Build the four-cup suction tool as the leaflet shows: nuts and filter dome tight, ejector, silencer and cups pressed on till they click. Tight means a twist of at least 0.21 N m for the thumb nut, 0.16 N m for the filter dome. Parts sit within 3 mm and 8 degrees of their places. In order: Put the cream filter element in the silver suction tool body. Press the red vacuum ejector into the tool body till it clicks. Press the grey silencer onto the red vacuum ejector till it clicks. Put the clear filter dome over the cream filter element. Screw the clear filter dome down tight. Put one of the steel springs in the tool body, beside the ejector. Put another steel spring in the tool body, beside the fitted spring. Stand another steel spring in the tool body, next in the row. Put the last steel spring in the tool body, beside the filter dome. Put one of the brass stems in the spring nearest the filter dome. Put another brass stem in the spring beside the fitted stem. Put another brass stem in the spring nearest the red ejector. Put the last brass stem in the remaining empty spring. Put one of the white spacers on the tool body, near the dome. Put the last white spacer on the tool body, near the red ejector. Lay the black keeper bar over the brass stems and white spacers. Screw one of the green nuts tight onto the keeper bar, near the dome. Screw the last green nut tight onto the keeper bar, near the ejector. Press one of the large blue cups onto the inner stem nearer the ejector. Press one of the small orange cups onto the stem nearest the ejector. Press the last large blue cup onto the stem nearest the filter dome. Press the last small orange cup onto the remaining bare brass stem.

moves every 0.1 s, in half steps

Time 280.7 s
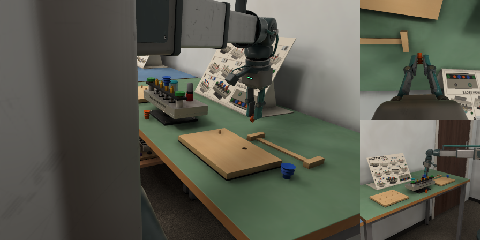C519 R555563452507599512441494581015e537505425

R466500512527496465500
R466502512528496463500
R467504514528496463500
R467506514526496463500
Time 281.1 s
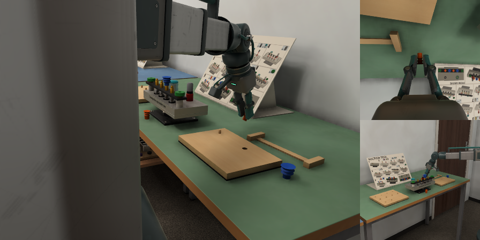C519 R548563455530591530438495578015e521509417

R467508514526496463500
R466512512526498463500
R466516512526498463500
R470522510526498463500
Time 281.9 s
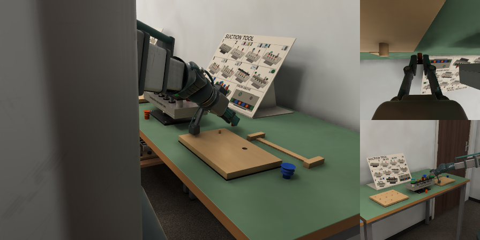C519 R540571458560559553434500575015e496529406

R496512502
hold
hold
hold
R499506498
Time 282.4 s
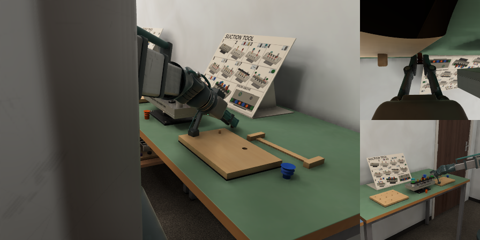C519 R539572458561557554434500575015e495532405

R499510498
R499512498
R500510500
hold
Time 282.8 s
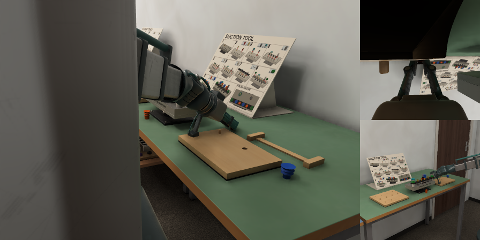C519 R539573458562557554434500575015e495534405

hold
R500500500500500500500
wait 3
R500500500500500500520
hold
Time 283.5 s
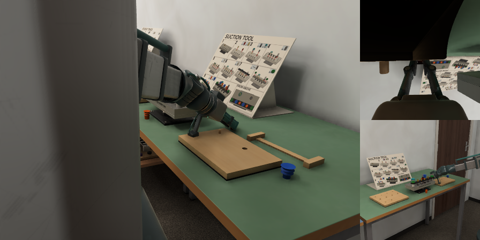C519 R539573458562557554434500575015e495534405

hold
hold
hold
hold
hold
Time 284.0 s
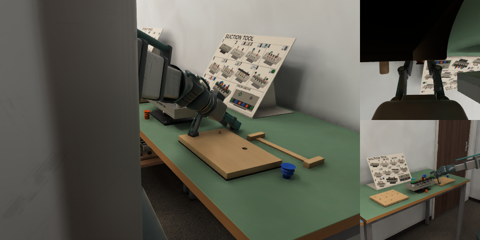C519 R539573458562557554434500575035e495534405

R500492500
R499480503501500502500
R501470502501506513500
R500466500500514526500
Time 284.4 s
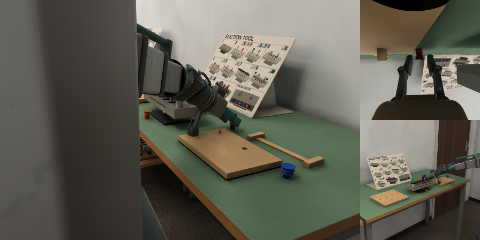C519 R539570458560559553435497576035e495531405

R500466500500524541500
R498468501499530550500
R499470503499536555500
R501470502497540555500
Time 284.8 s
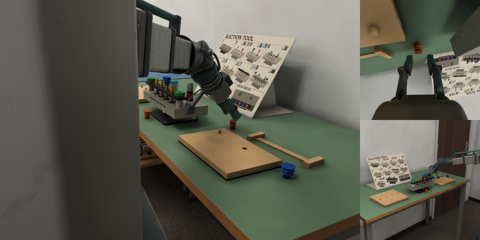C519 R539564458549576543454481587035e500519410

R503470503494542554500
R503472503492544553500
R507474506490546549500
R510478509487548548500
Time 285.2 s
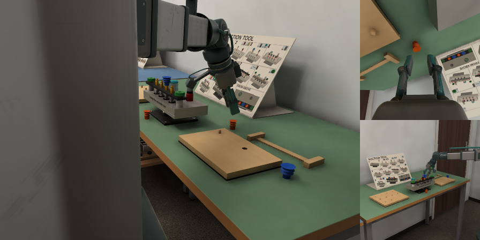C519 R540559459532591528486476596035e509507419

R513492510484548545500
R512510508481550544504
R507526506480550541500
R503532503477552540500
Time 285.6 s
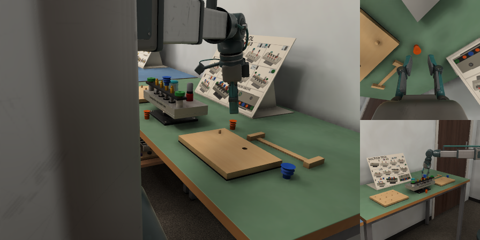C519 R541561460512599510521487597039e521504431

R500532500480542530500
R500526500483532522500
R497516499490518513500
hold
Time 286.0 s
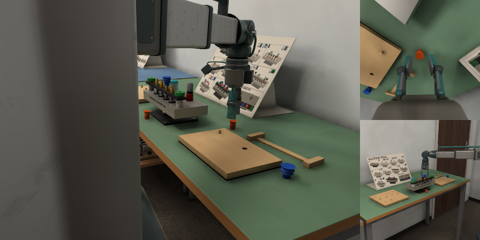C519 R541565460500600500540500592039e529507438

hold
hold
R502510499
R502520499
R502532499
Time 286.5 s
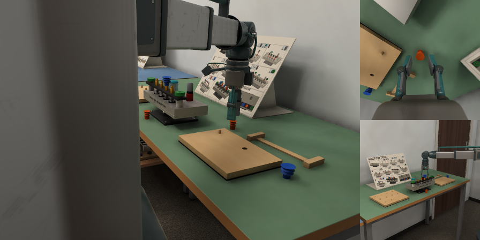C519 R541567460500600500540500592039e529508438

R502540499
R502536499
R501528502
hold
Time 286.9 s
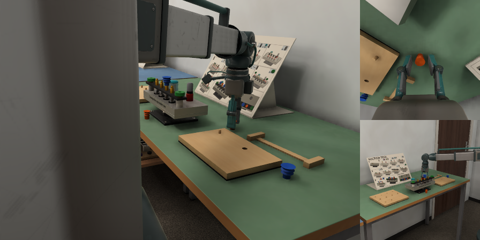C519 R542573460500600500540500592039e529514438

R500506500
hold
R500500500500500500468
R500500500
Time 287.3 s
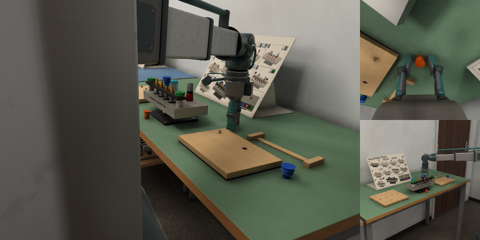C519 R542574460500600500540500592038e529514438

hold
hold
hold
hold
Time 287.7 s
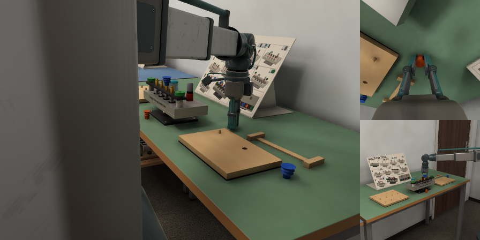C519 R542574460500600500540500592018e529514438

R500492500
R498480501500502500500
R490456502500504500500
R476430505500510500500
